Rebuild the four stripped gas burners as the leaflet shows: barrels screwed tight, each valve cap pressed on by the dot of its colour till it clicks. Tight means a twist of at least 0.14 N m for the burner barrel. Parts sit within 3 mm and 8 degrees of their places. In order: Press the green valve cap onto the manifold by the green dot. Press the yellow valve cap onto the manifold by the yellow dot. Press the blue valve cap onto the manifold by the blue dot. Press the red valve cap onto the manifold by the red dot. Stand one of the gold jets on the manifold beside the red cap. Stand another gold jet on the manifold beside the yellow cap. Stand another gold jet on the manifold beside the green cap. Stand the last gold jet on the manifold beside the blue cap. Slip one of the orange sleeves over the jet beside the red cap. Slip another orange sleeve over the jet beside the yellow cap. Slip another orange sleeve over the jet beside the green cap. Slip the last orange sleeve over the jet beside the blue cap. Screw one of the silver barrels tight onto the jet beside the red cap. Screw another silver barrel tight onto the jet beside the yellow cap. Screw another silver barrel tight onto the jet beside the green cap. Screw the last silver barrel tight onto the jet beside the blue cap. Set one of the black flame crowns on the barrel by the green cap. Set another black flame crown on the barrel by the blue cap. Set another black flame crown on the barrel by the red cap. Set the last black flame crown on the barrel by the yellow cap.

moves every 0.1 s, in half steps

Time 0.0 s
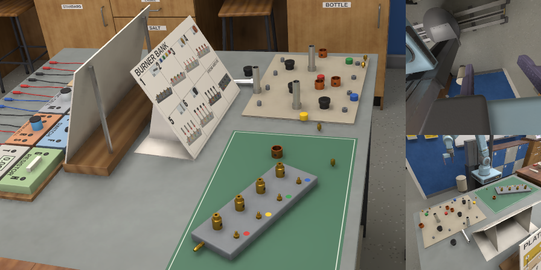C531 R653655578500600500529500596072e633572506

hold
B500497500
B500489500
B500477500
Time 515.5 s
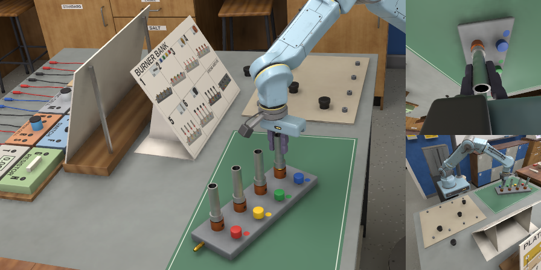C531 R523690538500600500578500437022e584605582

R505500506501538498500
R505500506501538498500
R507500505500538500500
R507500505500534500500
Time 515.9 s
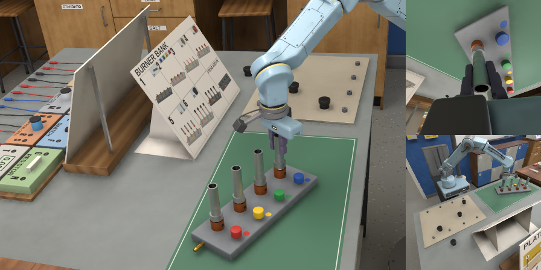C531 R523690539500600500556500417022e585604580

R505500503501520498500
R503500502501508498500
hold
hold
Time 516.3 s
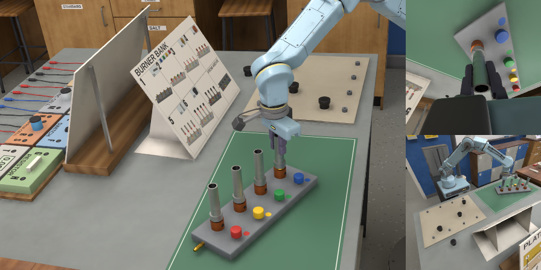C531 R524690539500600500550500414022e586604579

R503500502500498500514
R503500502500498500509
R503500500
hold
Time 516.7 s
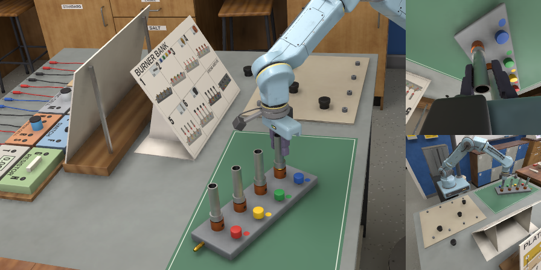C531 R524690540500600500551500414031e586603579

R500500500501496498500
R496500502501488498500
R493502503500478500500
R494502501500468500500
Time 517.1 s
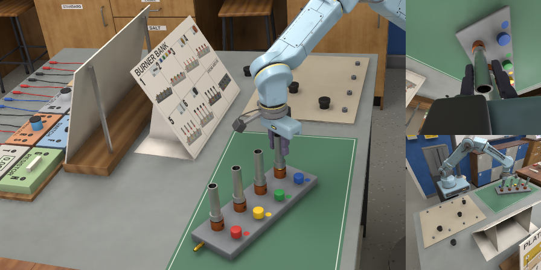C531 R523690540500600500561500421031e585604579

R497500498500462500500
R497498498500460500500
R498498496500460500500
R498500496500462500500
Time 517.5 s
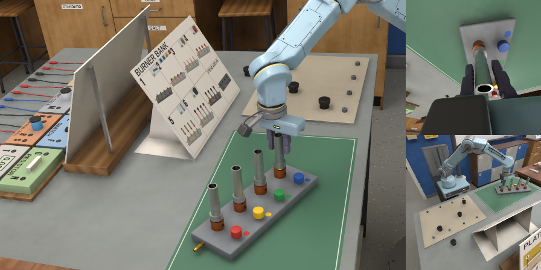C531 R523690539500600500582500443031e584605581

R498500496500462500500
R498500496500462500500
R498500496500462500500
R499500494500460500500
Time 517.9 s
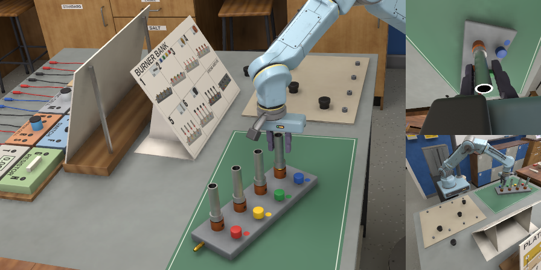C531 R522690538500600500594500465031e583606582

R498500496500462500500
R499500494500462500500
R501500496500462500500e492508511
R501500496500462500500
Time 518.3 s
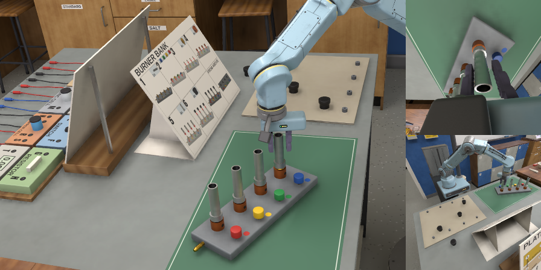C531 R522690537500600500600500498031e582607583

R501500496500462500500
R502500494500460500500
R501502496500462500500
R500502497500462500500
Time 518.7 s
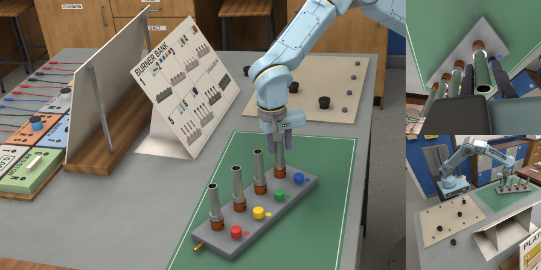C531 R522690536500600500596500528031e581608584

R501500496500462500500
R502500497500462500500
R502500497500462500500
R503500495500462500500
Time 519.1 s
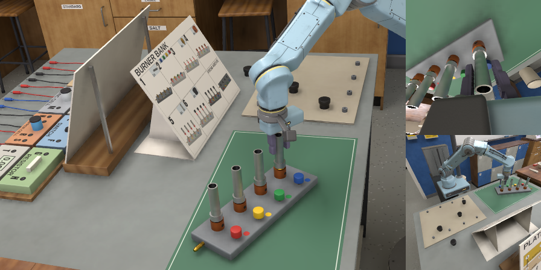C531 R522690535500600500586500552031e580609585

R503500495500462500500
R503500495500460500500
R505500496500460500500e493506510
R505500496500462500500
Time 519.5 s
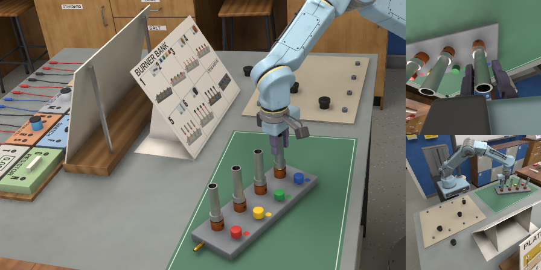C531 R524690534500600500564500577031e579610587

R504500498500462500500
R504500498500462500500
R503502500500462500500
R503500500500462500500
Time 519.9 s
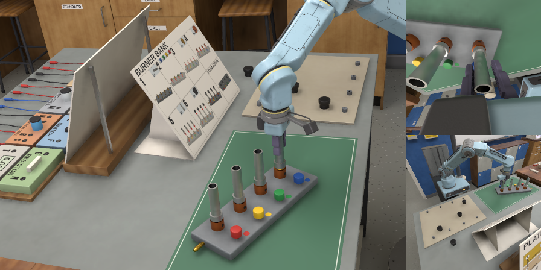C531 R524690534500600499538501592031e579610588

R506500499502462501500
R506500499502462501500
R504500498500462500500
R504500501500462500500
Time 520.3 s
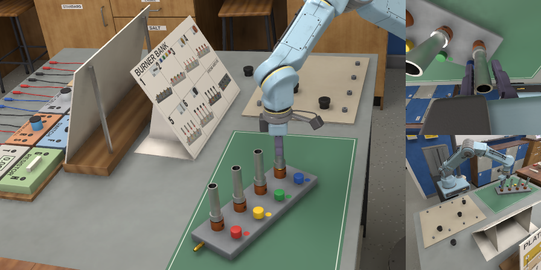C531 R525690534499600500513500599031e578610589

R504500501500462500500e494506513
R504500501500460500500
R503500502500462500500
R504500501500462500500
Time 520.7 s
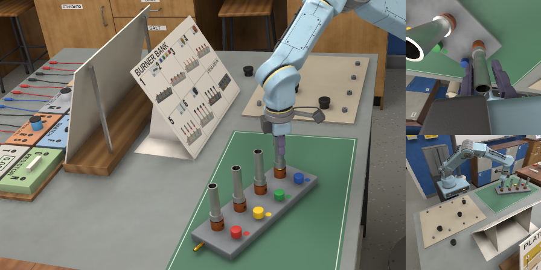C531 R526690534500600500480500598031e578611591

R504500501500460500500
R503500502500462500500
R505500503500462500500
R505500503500462500500
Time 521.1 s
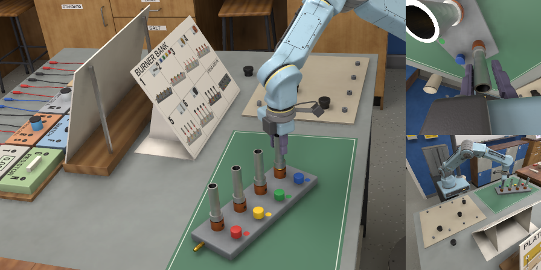C531 R527690535500600500452500588031e577611593

R503500502500462500500
R504500501500462500500
R504500501500462500500
R503500502500460500500e494506513
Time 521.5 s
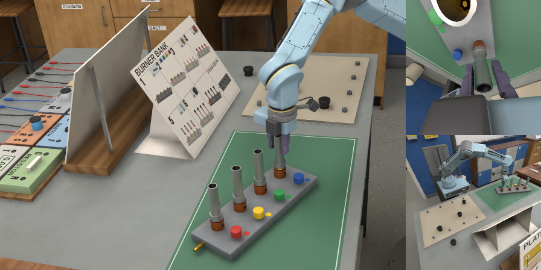C531 R528690535500600500429500570031e577611594

R504500505500460500500
R501502506500462500500
R502500504500462500500
R500498503500462500500
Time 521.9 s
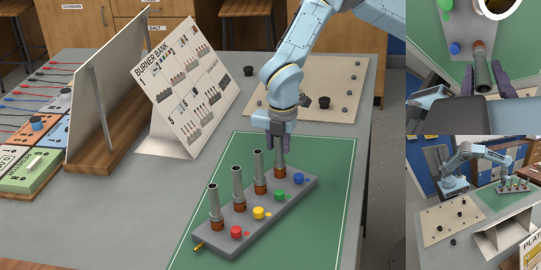C531 R529690536500600500411500546031e576612597

R502498504500460500500
R501500506500462500500
R501500506500462500500
R501500506500462500500
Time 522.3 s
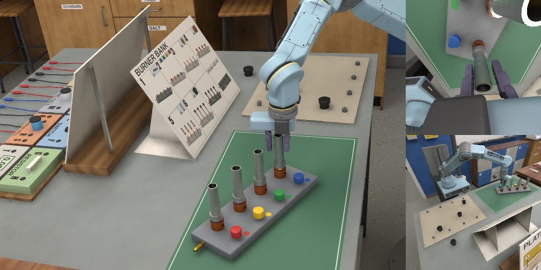C531 R529690537500600500402500518031e576613598

R500500503500462500500e495508511
R499500504500462500500
R498502506500462500500
R499500504500462500500
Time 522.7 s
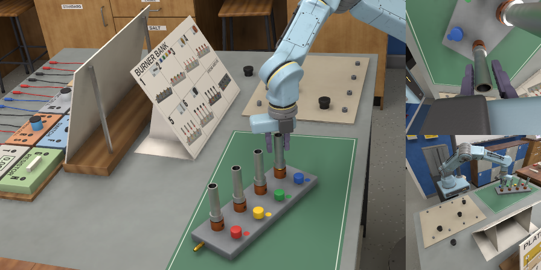C531 R529690538500600500400500492031e575614600

R499500504500460500500
R499500504500460500500
R500500503500462500500
R499500502500462500500
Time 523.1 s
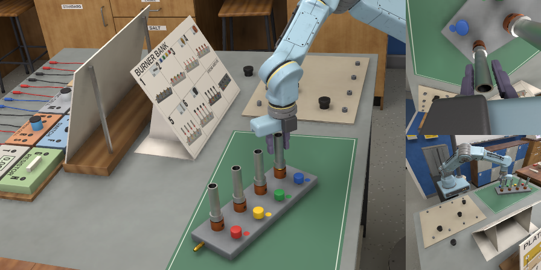C531 R529690539500600500409500459031e575614601

R498500503500460500500
R495500504500462500500e494510508
R496500502500462500500e494512508
R494502501500462500500
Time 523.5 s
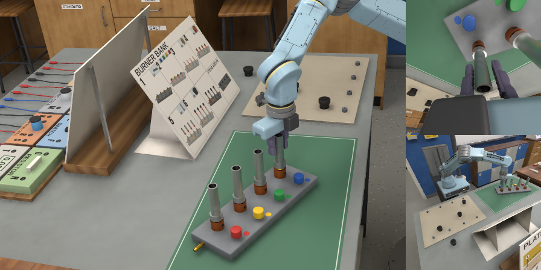C531 R528690539500600500422500437031e574616603

R494500501500470500500
hold
hold
R500500500500500500500
R500500500500500500481
